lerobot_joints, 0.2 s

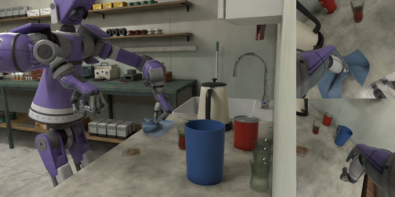R joints 111 95 -103 120 -103 52 -163, 391 -370 206, 0 0 -100, 98 21 0, 11, tips 17 28 106, 17 66 108, 6 43 74, -10 40 66. L joints 69 48 -78 109 59 -77 63, 388 141 49, -45 -7 -89, -89 0 45, 0, tips 11 -41 125, 17 -48 125, 6 -45 63, -10 -43 56. Torso joints 526. Camera 888 -1010 415, -42 89 -20, 91 42 -4
{"right_j1.pos": 110.7, "right_j2.pos": 94.9, "right_j3.pos": -103.3, "right_j4.pos": 120.5, "right_j5.pos": -102.6, "right_j6.pos": 51.8, "right_j7.pos": -162.5, "right_grip.pos": 12, "right_thumb_x.pos": 17.5, "right_thumb_y.pos": 28.2, "right_thumb_z.pos": 106.4, "right_index_x.pos": 17.4, "right_index_y.pos": 65.8, "right_index_z.pos": 107.8, "right_middle_x.pos": 6.4, "right_middle_y.pos": 43.2, "right_middle_z.pos": 73.6, "right_ring_x.pos": -9.9, "right_ring_y.pos": 40.5, "right_ring_z.pos": 65.9, "left_j1.pos": 68.5, "left_j2.pos": 47.9, "left_j3.pos": -77.7, "left_j4.pos": 109.4, "left_j5.pos": 58.7, "left_j6.pos": -77.5, "left_j7.pos": 63.1, "left_grip.pos": 0, "left_thumb_x.pos": 10.6, "left_thumb_y.pos": -41.4, "left_thumb_z.pos": 124.9, "left_index_x.pos": 17.1, "left_index_y.pos": -48.4, "left_index_z.pos": 124.7, "left_middle_x.pos": 6.4, "left_middle_y.pos": -45.1, "left_middle_z.pos": 62.6, "left_ring_x.pos": -10.0, "left_ring_y.pos": -42.8, "left_ring_z.pos": 55.7, "t1.pos": 526.1}

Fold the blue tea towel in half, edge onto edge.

{"right_j1.pos": 110.7, "right_j2.pos": 94.8, "right_j3.pos": -103.3, "right_j4.pos": 120.4, "right_j5.pos": -102.6, "right_j6.pos": 51.8, "right_j7.pos": -162.5, "right_grip.pos": 12, "right_thumb_x.pos": 17.5, "right_thumb_y.pos": 28.3, "right_thumb_z.pos": 106.8, "right_index_x.pos": 18.1, "right_index_y.pos": 66.2, "right_index_z.pos": 107.9, "right_middle_x.pos": 6.4, "right_middle_y.pos": 43.5, "right_middle_z.pos": 72.9, "right_ring_x.pos": -10.0, "right_ring_y.pos": 40.4, "right_ring_z.pos": 65.5, "left_j1.pos": 65.7, "left_j2.pos": 52.8, "left_j3.pos": -78.3, "left_j4.pos": 120.9, "left_j5.pos": 48.0, "left_j6.pos": -76.1, "left_j7.pos": 71.0, "left_grip.pos": 0, "left_thumb_x.pos": 17.6, "left_thumb_y.pos": -66.0, "left_thumb_z.pos": 114.6, "left_index_x.pos": 21.6, "left_index_y.pos": -26.8, "left_index_z.pos": 114.4, "left_middle_x.pos": 6.4, "left_middle_y.pos": -44.8, "left_middle_z.pos": 63.2, "left_ring_x.pos": -10.0, "left_ring_y.pos": -42.5, "left_ring_z.pos": 55.8, "t1.pos": 526.1}
